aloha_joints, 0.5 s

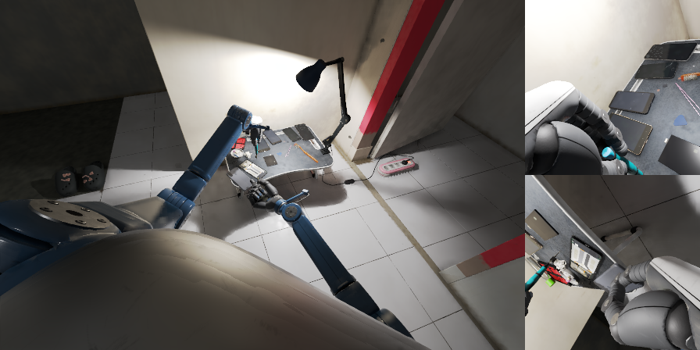R joints 24 -2 -57 67 85 -18 110, 653 373 364, 32 87 38, 13 35 -93, 0, tips 46 111 135, 41 156 173, 7 57 91, -14 54 83, -31 53 78. L joints 26 26 -6 81 16 -66 17, 856 471 381, 6 -1 -100, -96 -26 -5, 3, tips 21 -55 176, 33 -79 177, 9 -82 177, -14 -61 79, -32 -60 72. Torso joints 6. Camera 124 39 1115, 57 30 -76, 47 -88 0
[0.459, 0.445, -0.100, 1.408, 0.279, -1.159, 0.304, 0.03, 0.021, -0.055, 0.176, 0.033, -0.079, 0.177, 0.009, -0.082, 0.177, -0.014, -0.061, 0.079, -0.032, -0.060, 0.072, 0.410, -0.034, -1.003, 1.169, 1.489, -0.319, 1.919, 0.00, 0.046, 0.111, 0.135, 0.041, 0.156, 0.173, 0.007, 0.057, 0.091, -0.014, 0.054, 0.083, -0.031, 0.053, 0.078, 0.006]

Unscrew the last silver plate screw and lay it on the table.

[0.479, 0.459, -0.092, 1.393, 0.300, -1.165, 0.287, 0.00, 0.023, -0.068, 0.172, 0.032, -0.074, 0.176, 0.008, -0.073, 0.174, -0.014, -0.061, 0.079, -0.031, -0.060, 0.072, 0.410, -0.033, -1.003, 1.169, 1.489, -0.319, 1.918, 0.00, 0.046, 0.112, 0.135, 0.041, 0.156, 0.172, 0.007, 0.057, 0.090, -0.014, 0.054, 0.083, -0.031, 0.053, 0.077, 0.006]
